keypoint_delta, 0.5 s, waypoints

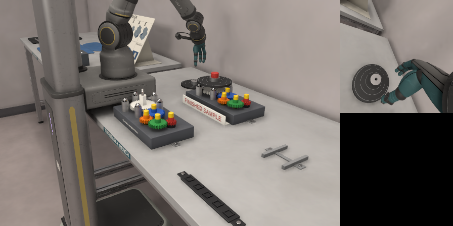R 133 336 1369, -1 100 -1, 42 1 91, 66, tips 13 0 105, 18 79 105, 3 79 105. Base. Camera 457, 0 40 92, 100 0 0

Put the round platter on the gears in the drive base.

R490566532505501506498500499t500500500i500500500m500500500
